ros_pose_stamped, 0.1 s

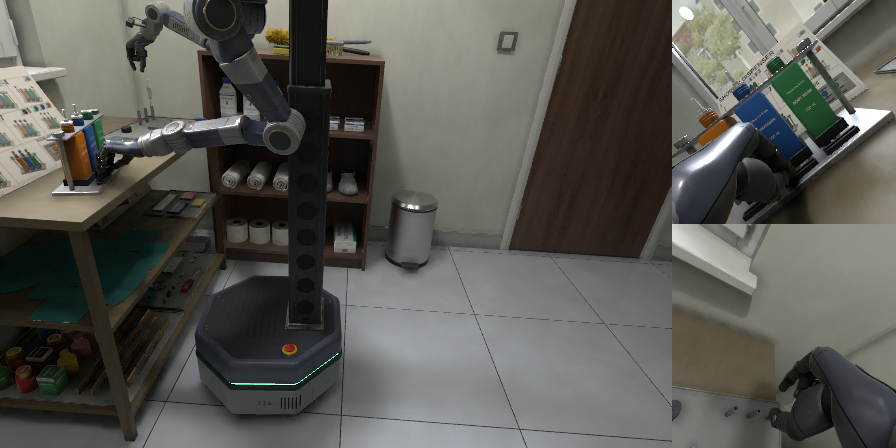R 563 -551 990, 7 -3 -100, 88 -47 7, 12, tips 15 28 125, 15 66 126, 6 43 74, -10 40 66, -21 39 60. L 438 51 790, 58 -2 -82, -82 2 -58, 0, tips 11 -48 121, 21 -48 125, 4 -53 127, -12 -47 121, -28 -49 110. Base. Camera -144 1173 1199, -5 -89 -45, -100 3 5
right_pose: {position: {x: 0.5631, y: -0.5509, z: 0.9898}, orientation: {x: 0.856, y: 0.516, z: 0.020, w: 0.031}}
right_gripper: {position: 0.0122}
right_thumb: {thumb_x: 0.0147, thumb_y: 0.0277, thumb_z: 0.1245}
right_index: {index_x: 0.0153, index_y: 0.0663, index_z: 0.1258}
right_middle: {middle_x: 0.0060, middle_y: 0.0434, middle_z: 0.0743}
right_ring: {ring_x: -0.0096, ring_y: 0.0402, ring_z: 0.0657}
right_little: {little_x: -0.0213, little_y: 0.0388, little_z: 0.0598}
left_pose: {position: {x: 0.4385, y: 0.0509, z: 0.7898}, orientation: {x: -0.666, y: 0.683, z: -0.218, w: 0.209}}
left_gripper: {position: 0.0000}
left_thumb: {thumb_x: 0.0115, thumb_y: -0.0484, thumb_z: 0.1214}
left_index: {index_x: 0.0211, index_y: -0.0481, index_z: 0.1249}
left_middle: {middle_x: 0.0036, middle_y: -0.0532, middle_z: 0.1272}
left_ring: {ring_x: -0.0123, ring_y: -0.0467, ring_z: 0.1207}
left_little: {little_x: -0.0280, little_y: -0.0493, little_z: 0.1095}
base: {forward: 0.0000, left: 0.0000, turn_left: 0.000}

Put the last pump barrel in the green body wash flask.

right_pose: {position: {x: 0.5711, y: -0.6011, z: 0.9878}, orientation: {x: 0.893, y: 0.448, z: 0.018, w: 0.038}}
right_gripper: {position: 0.0121}
right_thumb: {thumb_x: 0.0145, thumb_y: 0.0277, thumb_z: 0.1245}
right_index: {index_x: 0.0151, index_y: 0.0659, index_z: 0.1257}
right_middle: {middle_x: 0.0059, middle_y: 0.0436, middle_z: 0.0746}
right_ring: {ring_x: -0.0097, ring_y: 0.0401, ring_z: 0.0656}
right_little: {little_x: -0.0211, little_y: 0.0388, little_z: 0.0599}
left_pose: {position: {x: 0.4377, y: 0.0508, z: 0.7864}, orientation: {x: -0.666, y: 0.683, z: -0.216, w: 0.207}}
left_thumb: {thumb_x: 0.0155, thumb_y: -0.0471, thumb_z: 0.1223}
left_index: {index_x: 0.0209, index_y: -0.0434, index_z: 0.1237}
left_middle: {middle_x: 0.0040, middle_y: -0.0469, middle_z: 0.1242}
left_ring: {ring_x: -0.0123, ring_y: -0.0468, ring_z: 0.1207}
left_little: {little_x: -0.0280, little_y: -0.0492, little_z: 0.1095}
base: {forward: 0.0000, left: -0.0001, turn_left: 0.000}
